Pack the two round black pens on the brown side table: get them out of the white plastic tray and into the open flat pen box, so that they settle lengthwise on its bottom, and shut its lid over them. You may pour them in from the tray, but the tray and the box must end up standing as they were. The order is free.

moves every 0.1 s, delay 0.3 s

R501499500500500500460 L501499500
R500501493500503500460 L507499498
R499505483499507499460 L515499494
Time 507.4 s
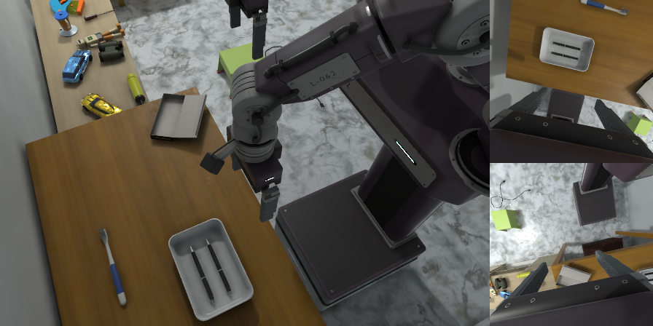C558 R502650430500600500543500410110e552542425 L504659335500600500457500590110e560560337

R497508472498511498460 L523499490
R495511463497514498460 L528499487
R495513457497517498460 L531500486
R495514455497518497486 L532500487
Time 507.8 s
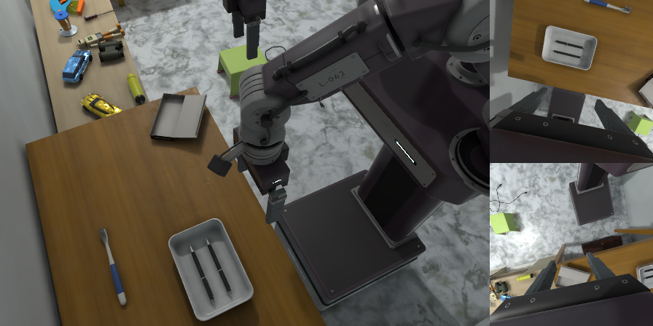C558 R501652426501600499537499407070e550542424 L508659333500600500457500590110e562558336

R494514454496518497500 L532499487
R493514454496518498500 L532499487
R493514455496518498500 L528499489
R494513455496518498500 L523499491
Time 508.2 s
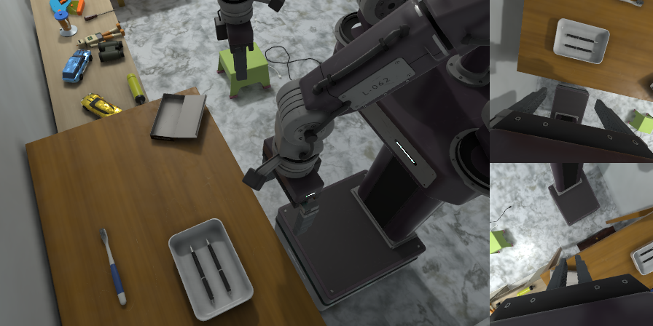C558 R499657408505600496512495401020e542545419 L521660328499600500457500590110e570552334

R493513454496518498500 L515499494
R493514454496518497500
R493514454496519497500
R492514455496519498500
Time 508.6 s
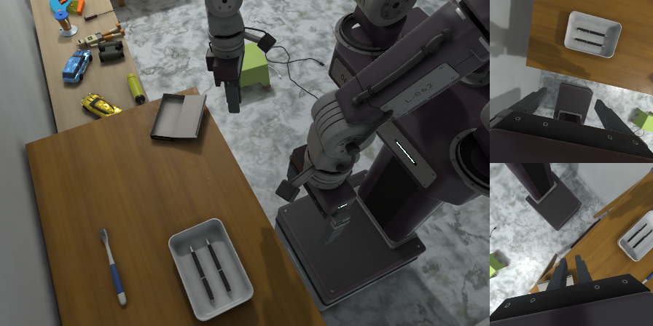C558 R495664389507599490486491401020e534550411 L531659323499600500457500590110e577548332

R492514455495518498500
R493513455495518498500
R493513455496518498500
R492514454496518498500
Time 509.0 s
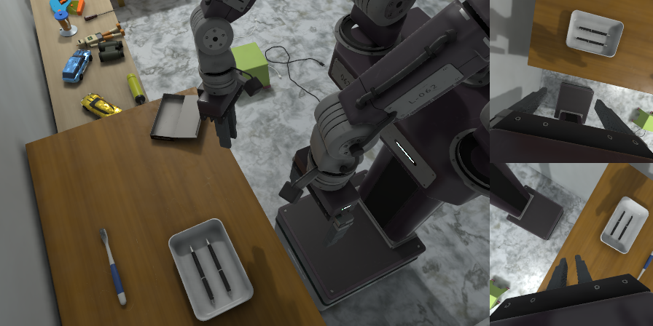C558 R492670369508598484459489409020e528557402 L532659323500600500457500590110e578548332

R492515455496519497500
R492515456496519497500
R492517456496518498500
R492519456496518498500
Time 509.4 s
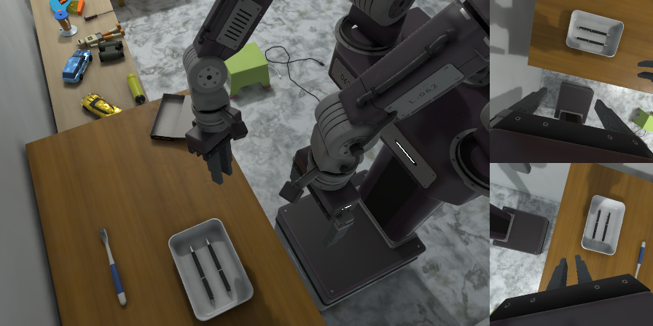C558 R489677350507597478437487424020e524566393 L532659323500600500457500590110e578548332

R493522459496518498500
R493524463496518498500
R494524472496514499500
R497522483497508500500
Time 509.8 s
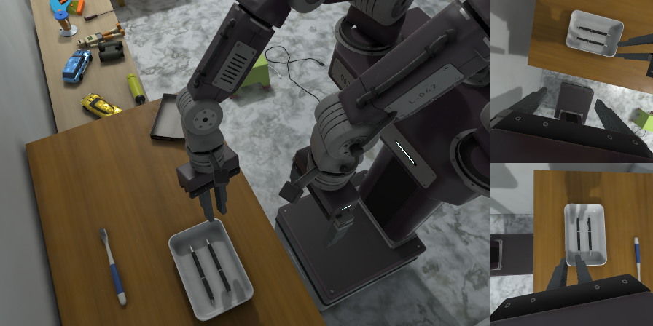C558 R485685331505596473418488444020e521578383 L532659323500600500457500590110e578548332

R498515492
R499506498
hold
hold
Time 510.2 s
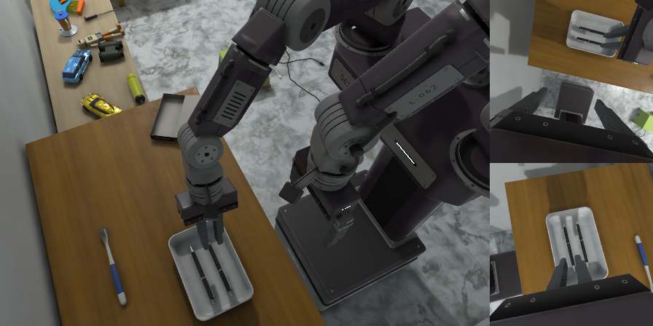C558 R483696321502595469410488459020e519592376 L532659323500600500457500590110e578548332

R500499500
hold
hold
L502499501
hold
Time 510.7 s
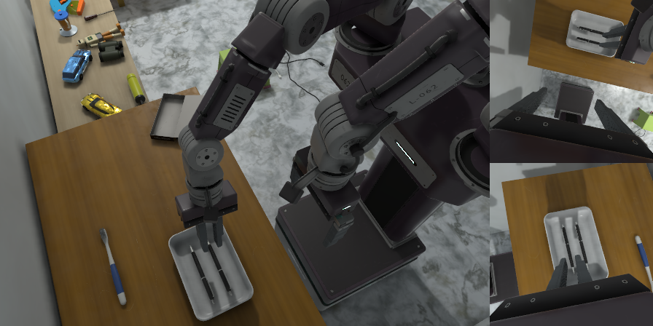C558 R483696321501595469410488459020e519592376 L532659323500600500457500590110e578548332

hold
R501501501
R500508500
R500515500500499500500
R500518500
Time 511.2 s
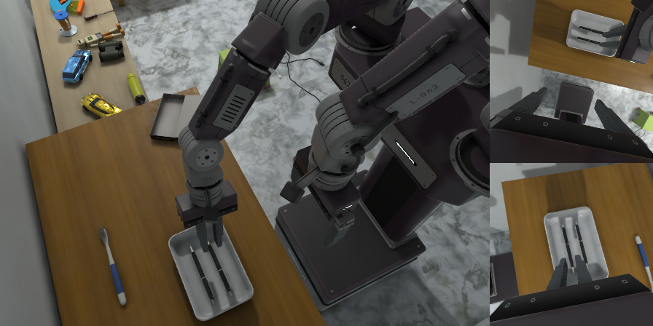C558 R483696321501595469410488459020e519592376 L532659323500600500457500590110e578547332

R501518500
R501514501
R501509501
R500505501
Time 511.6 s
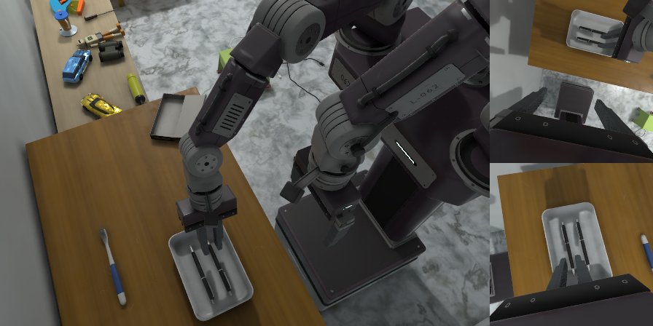C558 R483702321502595469410488458020e518597376 L532659323500600500457500590110e578547332

R500502500
hold
hold
R501499501500500500488
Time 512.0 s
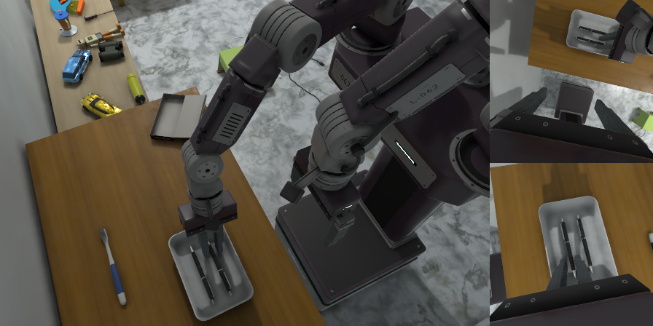C558 R483707321502595469410488458020e518601375 L532659323500600500457500590110e578547332

hold
hold
hold
hold
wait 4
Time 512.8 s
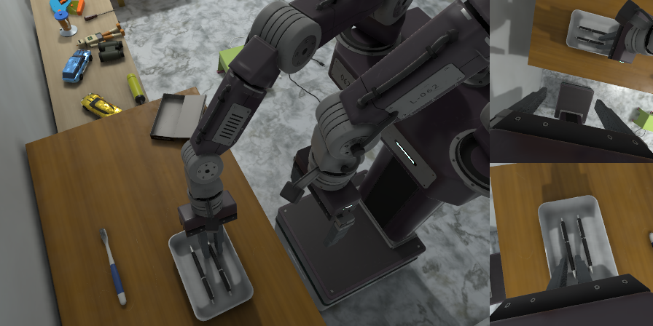C558 R483707321502595469410488458020e518601375 L532659323500600500457500590110e578547332

R501499500500500500497
R501499500500500500507
hold
hold
hold
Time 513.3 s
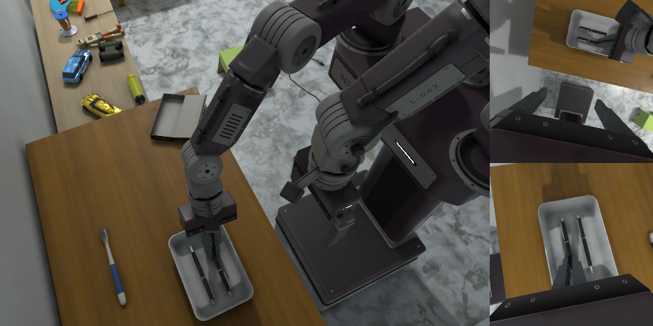C558 R483707320502595469410488458008e518601375 L532659323500600500457500590110e578547332

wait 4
R501499502
R501498502
hold
hold
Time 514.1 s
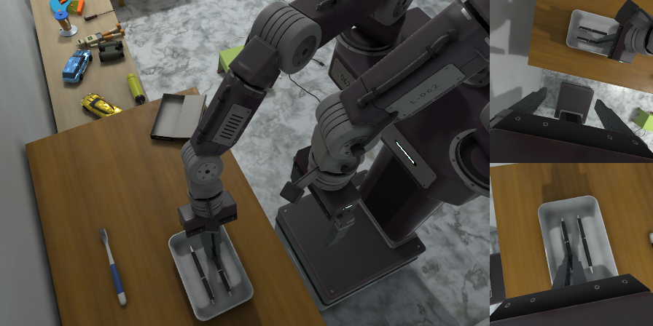C558 R483707320502595469410488458008e518601375 L532659323500600500457500590110e578547332

hold
R501489500
R501478502
R499466508500502499500
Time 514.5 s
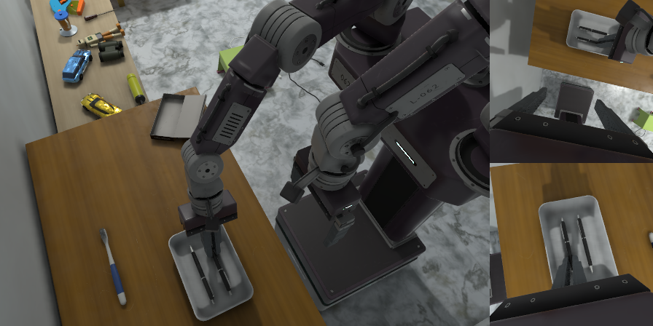C558 R483706321502595469410488458008e518600375 L532659323500600500457500590110e578547332

R496461516501504499500
R492468531502506498500
R488480545503507498500
R485491552502508498500
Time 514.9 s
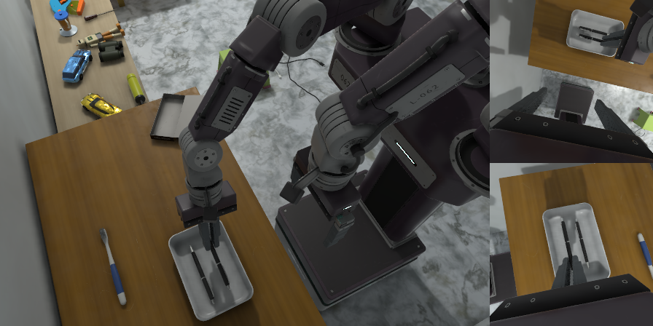C558 R482696323501595468409488460008e518593377 L532659323500600500457500590110e578547332

R485497554502508498500
R486500555503508498500
R486500554503508499500
R486501554503508499500
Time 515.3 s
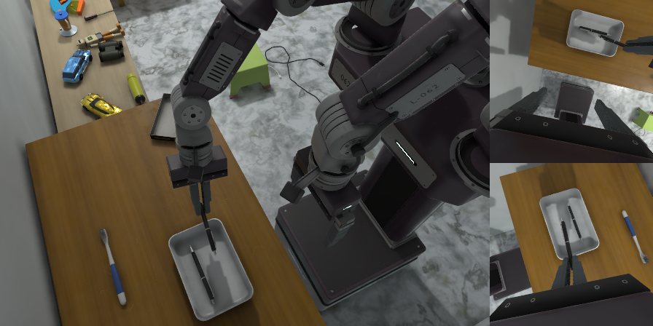C558 R477689341500596470405491470008e517581386 L532659323500600500457500590110e578547332

R485501555503508499500
R485501555503508498500
R485500554503508498500
R486501554503508499500
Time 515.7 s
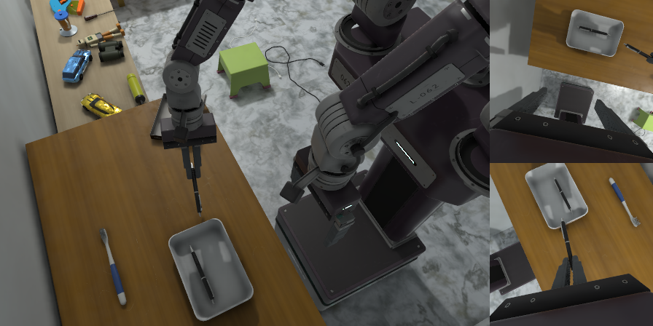C558 R471689364499596473402494481008e512577397 L532659323500600500457500590110e578547332

R486501554503508499500
R486500554503508499500
R485500554503508499500
R486501554503508498500
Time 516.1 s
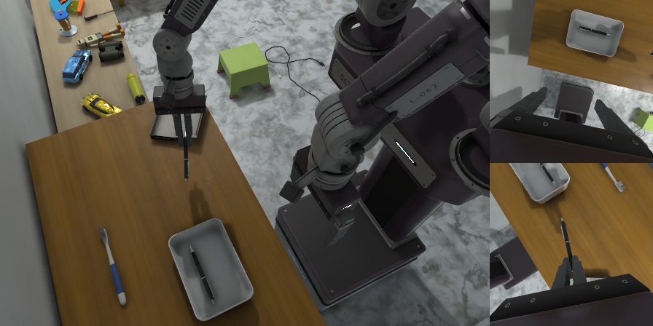C558 R464690386498597476400496492008e509577410 L532659323500600500457500590110e578547332

R485501554503509499500
R485502553503508499500
R487504549503507499500
R491508537502505499500
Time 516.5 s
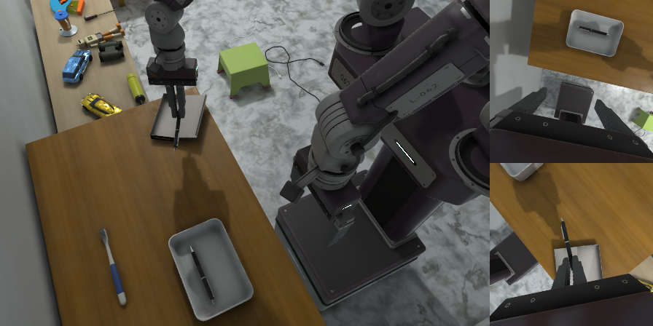C558 R458690409498598480400499504008e506579422 L532659323500600500457500590110e578547332

R494510524501503500500
R497506512501502501500
hold
hold
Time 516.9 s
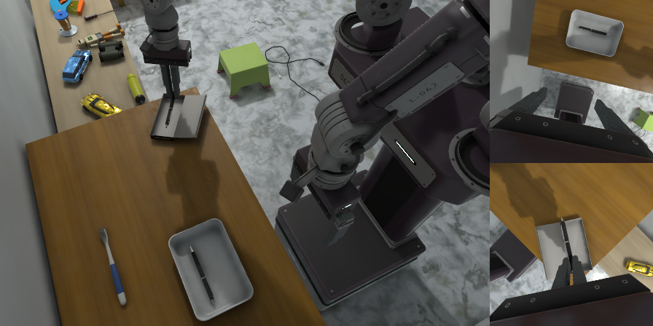C558 R453693427499598482401501513008e504585432 L532659323500600500457500590110e578547332

hold
hold
hold
R501499499
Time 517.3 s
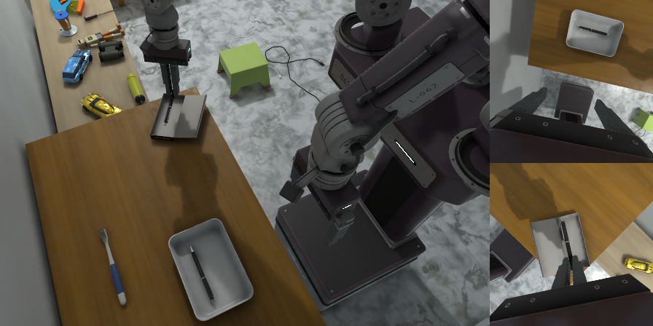C558 R452694429498598483401500514008e503587433 L532659323500600500457500590110e578547332

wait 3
R501505497
R500510495500499500500
R500514495
R501515498
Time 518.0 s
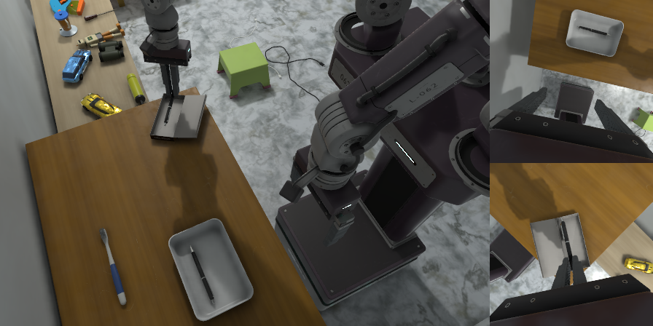C558 R452694429498598483401500514008e503587433 L532659323500600500457500590110e578547332

R501513498
R500511497498500501500
R501511498494500501500
R501510501490500502500
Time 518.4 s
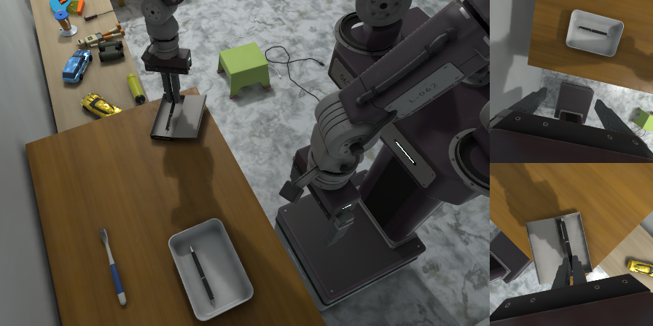C558 R452700427498598483401500513008e502591433 L532659323500600500457500590110e578547332

R501507501492500502500
R501504500496500501514
R501501499499500500504
hold
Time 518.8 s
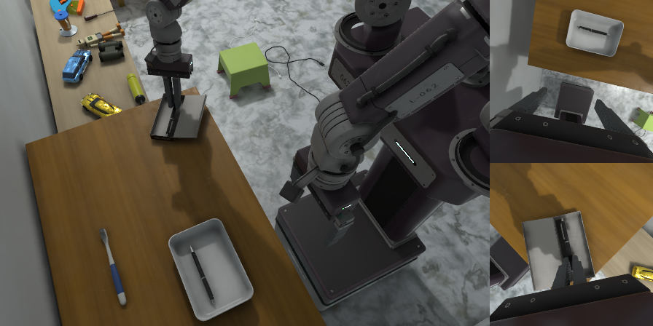C558 R452705427497596473401500513008e501596436 L532659323500600500457500590110e578547332

hold
hold
hold
hold
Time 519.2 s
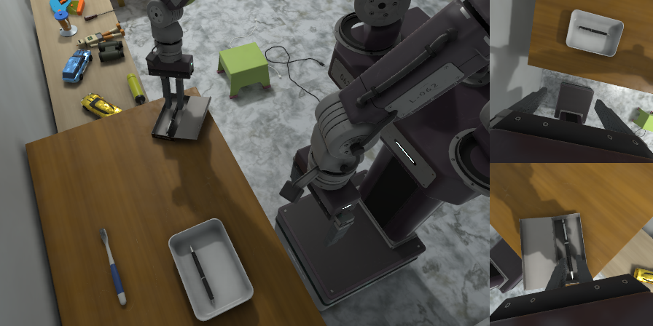C558 R452706427497596472401500513012e501598437 L532659323500600500457500590110e578547332

hold
R501488500
R501477498
R503467491500498501500
R506463480500495501500
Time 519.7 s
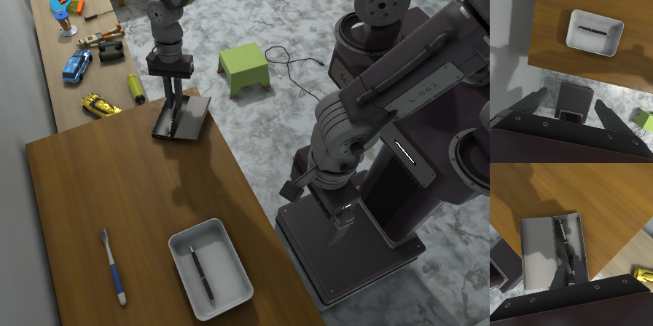C558 R452706427497596472401500513012e501597437 L532659323500600500457500590110e578547332

R508471465499494501500
R510483453499493501508
R512493447499492501500
R512498446499492502500
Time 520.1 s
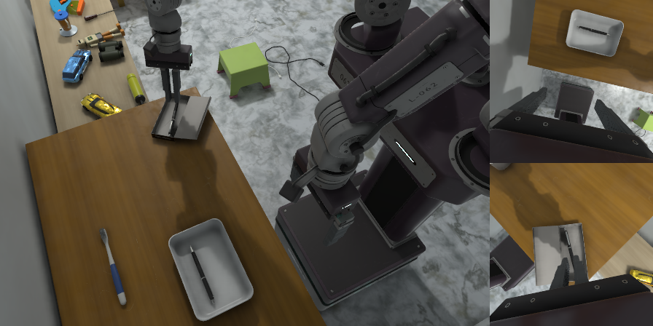C558 R452694423496596472400499510012e503587434 L532659323500600500457500590110e578547332

R512500446499492502500
R512500446499492501500
R512500446499492501500
R512500446499493502500
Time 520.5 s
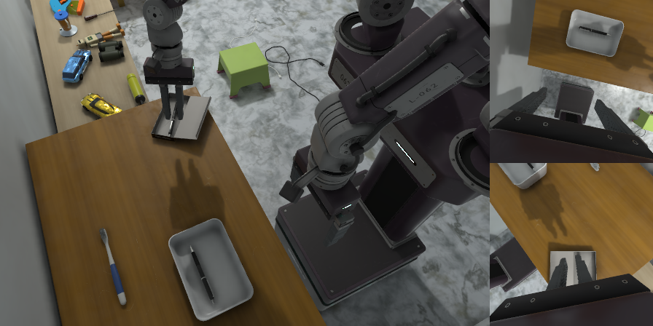C558 R457690402497596471400497499020e505581423 L532659323500600500457500590110e578547332

R512500446499493502500
R511500446499493502500
R511500446499492502500
R512501447499492502500
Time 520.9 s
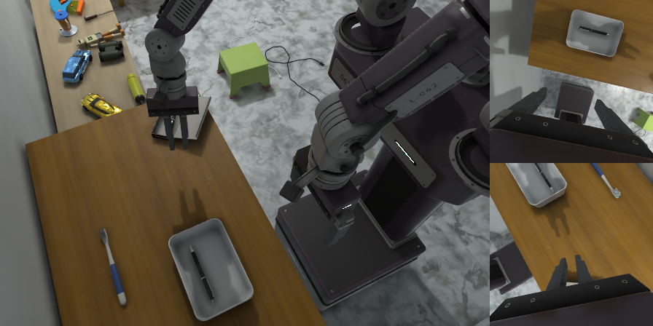C558 R461691379499595470401495487020e507581409 L532659323500600500457500590110e578547332

R512500447499492502500
R512500447499492502500
R511500446498493502500
R511501447498493501500
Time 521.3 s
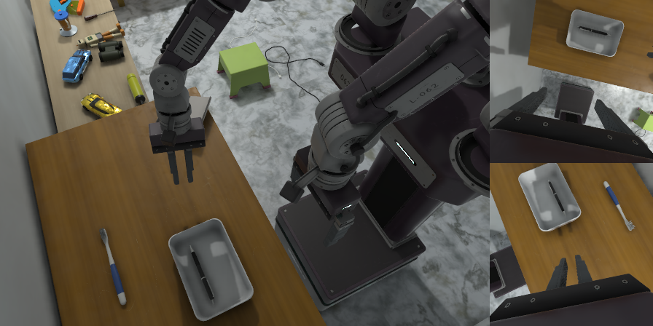C558 R466691356500595470403492476020e510583396 L532659323500600500457500590110e578547332

R511502448499493502500
R510504452499493502500
R508508463499495501500
R505510477499497501500
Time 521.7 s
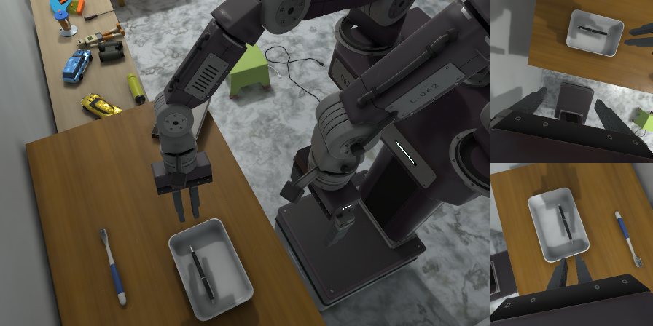C558 R471692333501595469407490466020e513591384 L532659323500600500457500590110e578547332

R502507489
hold
hold
hold
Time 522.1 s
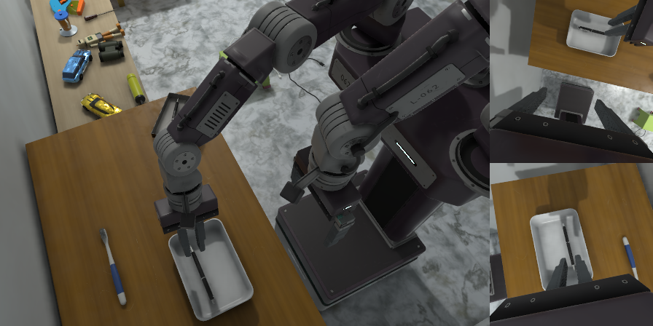C558 R474695316502595469410488458020e517604376 L532659323500600500457500590110e578547332

hold
hold
R500499501
R500499502
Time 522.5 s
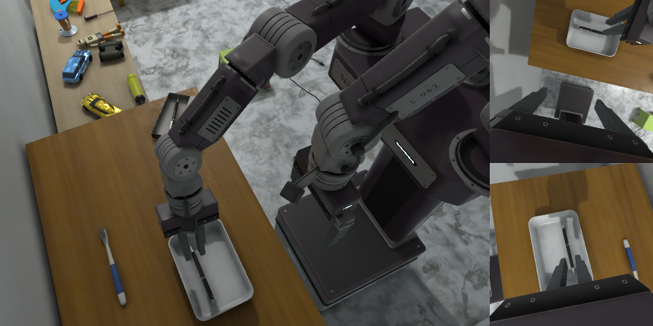C558 R474696316502595469410488459020e517604376 L532659323500600500457500590110e578547332

hold
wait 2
R500508500
R500516500
R501520501
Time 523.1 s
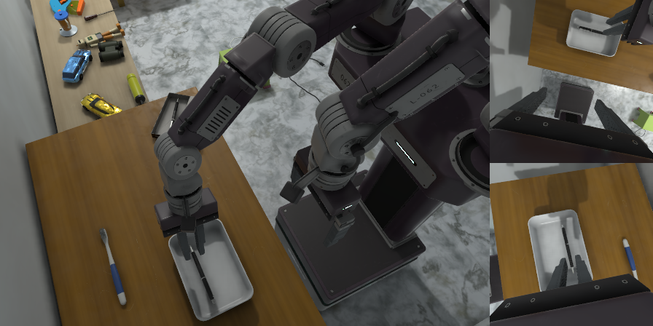C558 R474696316502595469410488459020e516604376 L532659323500600500457500590110e578547332

R501519501499500500500
R500514500
R500509500
R501505501
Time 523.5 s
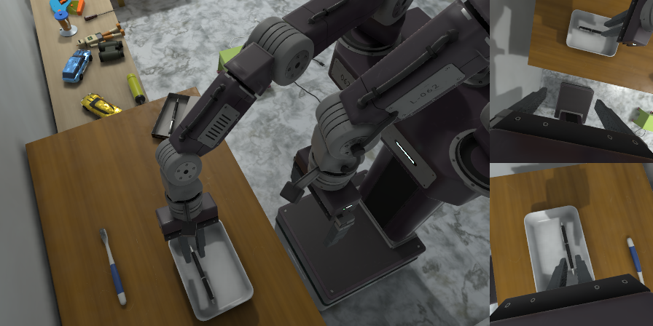C558 R474701316502595469410488458020e516610376 L532659323500600500457500590110e578547332

R501502501
hold
hold
R501499500500500500488
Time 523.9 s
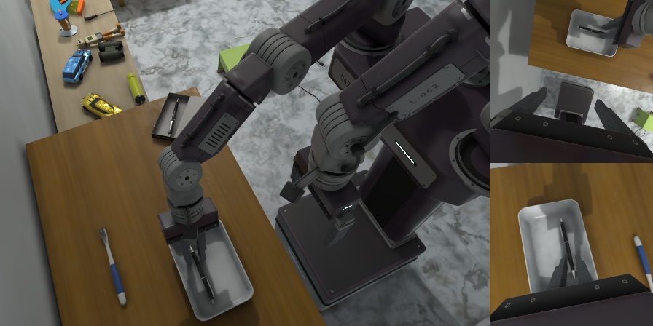C558 R474706316502595468410488458020e516614376 L532659323500600500457500590110e578547332

hold
hold
R501499501
hold
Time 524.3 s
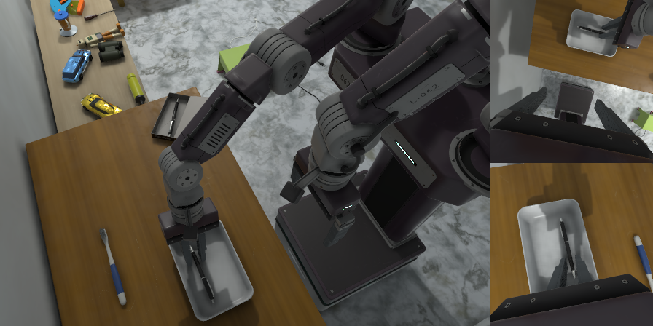C558 R474707316502595468410488459020e516615376 L532659323500600500457500590110e578547332

R501499501500500500497
hold
hold
hold
hold
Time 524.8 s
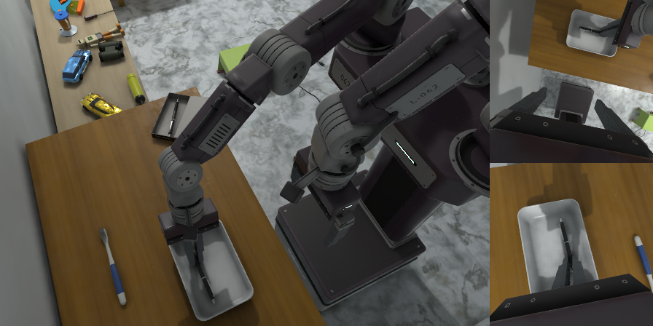C558 R474707316502595468410488459008e516615376 L532659323500600500457500590110e578547332

hold
R502499501
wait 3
R501489501
R500477502
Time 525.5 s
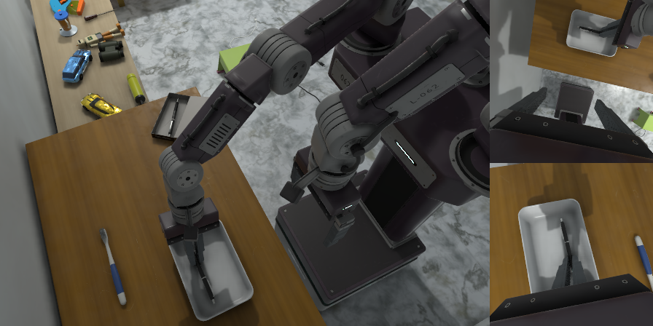C558 R474707316502595468410488459008e516614376 L532659323500600500457500590110e578547332

R499465508501502500500
R497460518501505499500
R493467534502507499500
R489480547502507499500
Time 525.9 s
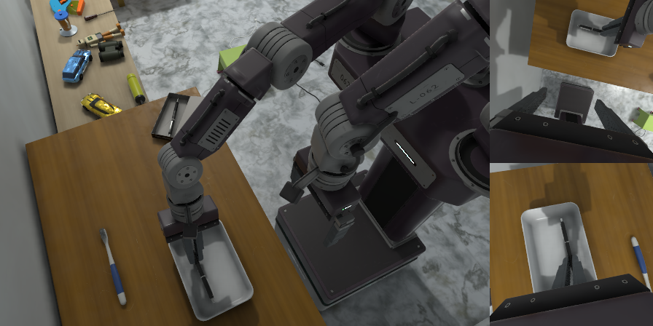C558 R474702316502595468410488459008e516610376 L532659323500600500457500590110e578547332

R487492554502507498500
R487498556502508498500
R487500557503508498500
R487500556503508498500
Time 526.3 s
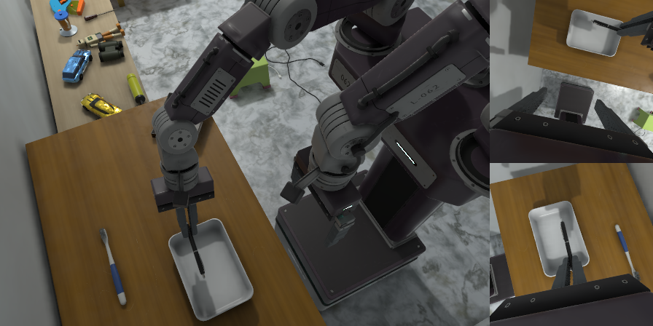C558 R471689329500595470406489466008e515591382 L533659323500600500457500590110e578547332

R487501556503508498500
R487501556503508499500
R487501556503508499500
R487500556503508498500
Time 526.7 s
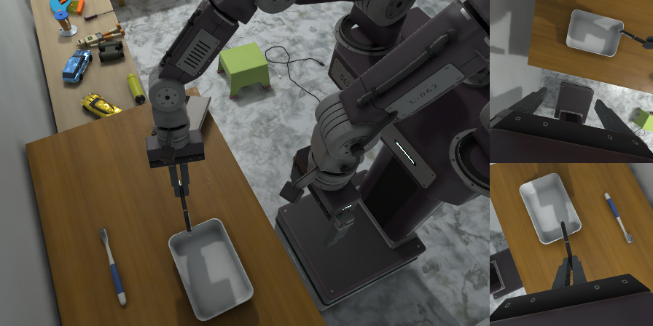C558 R465689352499596472403492477008e511584394 L532659323500600500457500590110e578547332

R488500556503507498500
R487501556503507499500
R487501556503508499500
R487501556503508498500
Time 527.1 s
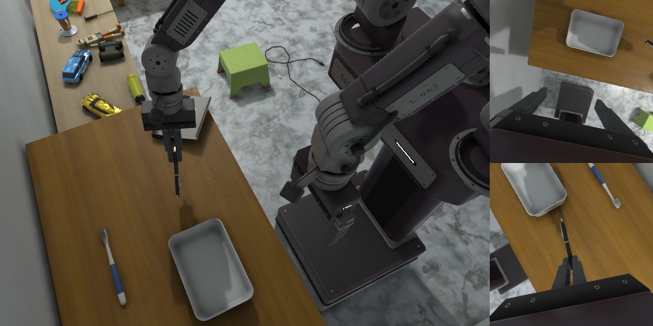C558 R459689375498597475401495489008e507582406 L532659323500600500457500590110e578547332

R487500555503508498500
R488501555503508499500
R488502554502508499500
R488503550502507499500
